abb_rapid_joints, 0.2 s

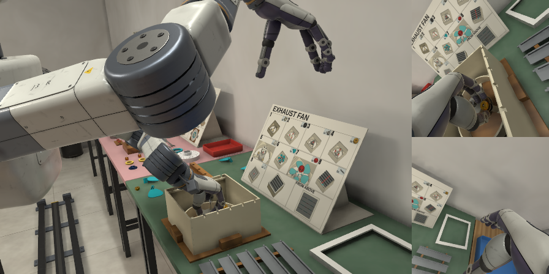R joints 100 29 -66 87 -114 98 -129, 622 -123 1260, 0 0 -100, 100 0 0, 96, tips 15 -12 123, 21 106 124, 4 106 125, -13 107 122, -28 104 102. L joints 52 24 -82 113 15 -111 95, 472 81 867, 2 14 -99, -93 -37 -7, 21, tips 15 -28 124, 24 -65 125, 6 -65 125, -10 -40 66, -21 -39 59. Torso joints 731. Base. Camera 353 -763 1346, 14 95 -29, 98 -17 -8
T_ROB_R: MoveAbsJ [100.4,28.8,-65.7,86.5,-114.0,98.4,-129.1], vmax, fine, tool0;
T_ROB_R: g_MoveTo 96.0;
T_ROB_R: Set_thumb [15.0,-12.0,123.1];
T_ROB_R: Set_index [21.1,105.6,124.2];
T_ROB_R: Set_middle [4.0,106.2,125.3];
T_ROB_R: Set_ring [-12.5,106.7,121.6];
T_ROB_R: Set_little [-28.1,104.4,102.2];
T_ROB_L: MoveAbsJ [51.8,24.0,-82.3,113.0,14.9,-110.6,95.5], vmax, fine, tool0;
T_ROB_L: g_MoveTo 21.3;
T_ROB_L: Set_thumb [14.7,-28.4,124.3];
T_ROB_L: Set_index [23.9,-64.9,125.1];
T_ROB_L: Set_middle [6.3,-64.6,124.9];
T_ROB_L: Set_ring [-9.6,-40.3,65.9];
T_ROB_L: Set_little [-21.5,-39.3,59.4];
Set_torso [731.3];
Set_base [0.0,0.0,0.0];

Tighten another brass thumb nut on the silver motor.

T_ROB_R: Set_thumb [14.9,-11.9,123.1];
T_ROB_L: MoveAbsJ [51.8,24.1,-82.3,113.2,14.9,-110.6,95.4], vmax, fine, tool0;
T_ROB_L: g_MoveTo 12.2;
T_ROB_L: Set_thumb [14.7,-33.3,124.3];
T_ROB_L: Set_index [23.9,-61.0,125.0];
T_ROB_L: Set_middle [6.3,-60.6,124.9];
T_ROB_L: Set_ring [-10.3,-40.1,65.5];
T_ROB_L: Set_little [-21.5,-39.5,59.4];
